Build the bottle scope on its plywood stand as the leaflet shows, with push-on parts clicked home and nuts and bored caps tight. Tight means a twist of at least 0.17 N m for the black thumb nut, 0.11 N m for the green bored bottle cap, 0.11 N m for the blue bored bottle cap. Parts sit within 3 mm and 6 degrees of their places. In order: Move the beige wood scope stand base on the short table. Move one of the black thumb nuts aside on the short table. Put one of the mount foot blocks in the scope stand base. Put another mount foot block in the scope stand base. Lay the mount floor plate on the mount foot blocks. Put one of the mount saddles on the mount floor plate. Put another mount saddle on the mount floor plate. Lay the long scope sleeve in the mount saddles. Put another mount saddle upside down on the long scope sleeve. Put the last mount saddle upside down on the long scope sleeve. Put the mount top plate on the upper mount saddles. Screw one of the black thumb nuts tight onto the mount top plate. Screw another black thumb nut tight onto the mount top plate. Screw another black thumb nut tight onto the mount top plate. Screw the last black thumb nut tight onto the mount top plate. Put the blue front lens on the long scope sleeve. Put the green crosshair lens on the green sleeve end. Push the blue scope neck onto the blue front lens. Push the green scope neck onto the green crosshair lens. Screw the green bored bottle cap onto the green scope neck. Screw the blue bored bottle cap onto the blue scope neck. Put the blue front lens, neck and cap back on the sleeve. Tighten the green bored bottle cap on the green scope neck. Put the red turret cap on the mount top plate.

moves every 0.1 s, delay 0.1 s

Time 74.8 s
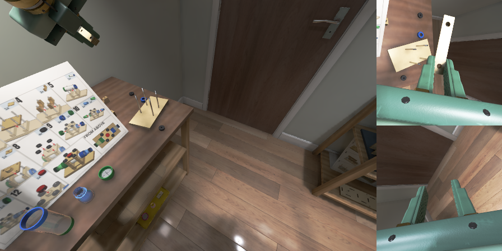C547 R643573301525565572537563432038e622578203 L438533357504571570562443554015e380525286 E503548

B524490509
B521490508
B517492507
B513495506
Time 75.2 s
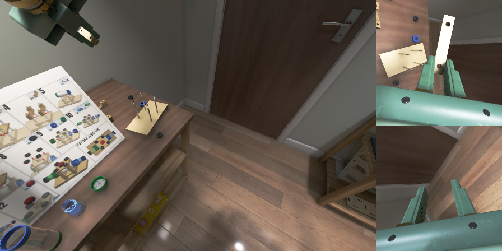C547 R643573301525565572537562431038e621577202 L438533357504571570562443554015e380525286 E503548

B508497503
hold
hold
hold
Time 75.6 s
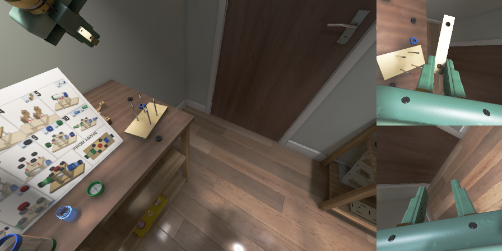C547 R643573301525565572537562431038e621577201 L438533357504571570562443554015e380525285 E503548

hold
hold
hold
L504507502498498501500
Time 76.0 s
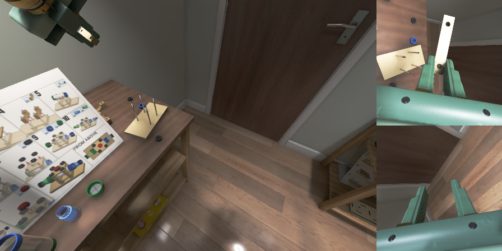C547 R643573301525565572537562432038e621578202 L438533357504571570562443554015e380525286 E503548

L509517506495496503500
L517532511490492505500
L523543514485489506500
L527550516482486509500
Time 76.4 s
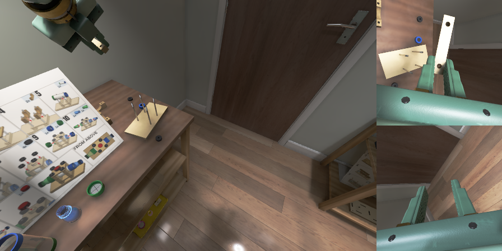C547 R643573301525564572537562432038e621578202 L443543361494579561559454566015e390524295 E503548

L528553516480483511500
L529552516480483511500
L529551515482484511500
L525546513485487509500
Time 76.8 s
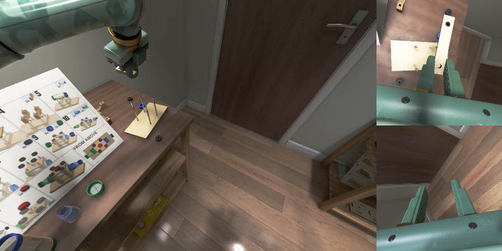C547 R643573301525565572537562431038e621577202 L455566368468590531545486588015e419525309 E503548

L521539511489490507500
L512529506495494504500
L505520502
L500510500
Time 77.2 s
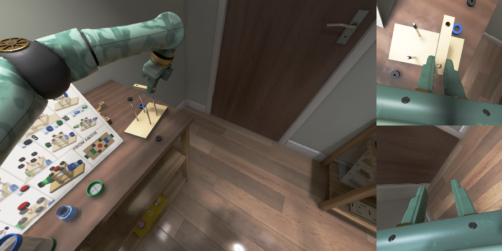C547 R643573301525565572537562431038e621577202 L463582371457589513533502594015e435532312 E503548

hold
hold
hold
hold
hold
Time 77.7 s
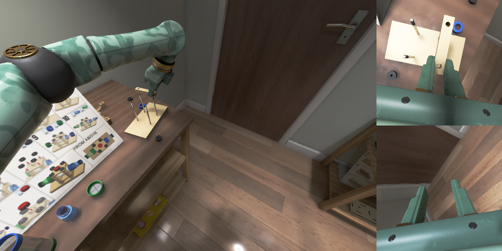C547 R643573301525565572537563432038e621578202 L463583372457589514534502594015e435532312 E503548

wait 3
L498502499
L497506498
L498508498
L499507499
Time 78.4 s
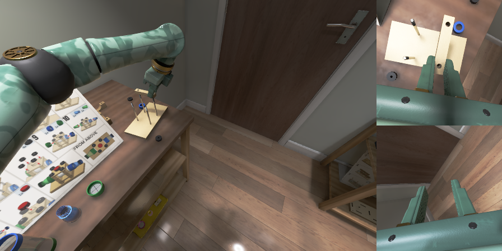C547 R643573301525565572537563432038e621578202 L462585371457589514534502594015e434533312 E503548

L500506500
L500506500
hold
hold
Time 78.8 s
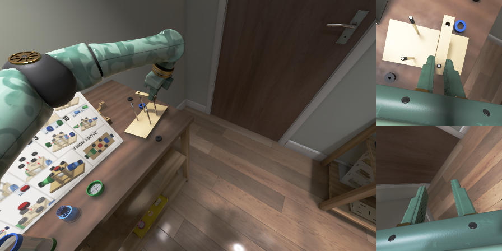C547 R643573301525565572537562432038e621578202 L462588371457589514534502594015e434535313 E503548

hold
L500506499
L500514500
L500522500
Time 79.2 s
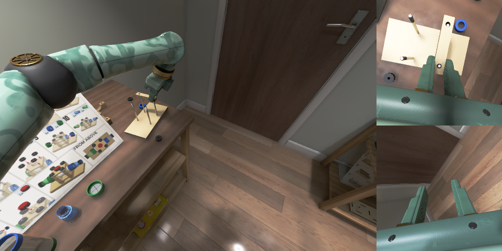C547 R643573301525565572537563432038e621578202 L462590371457589514534502594015e434536313 E503548

L500526499
L500528499
L500528500
L500525500
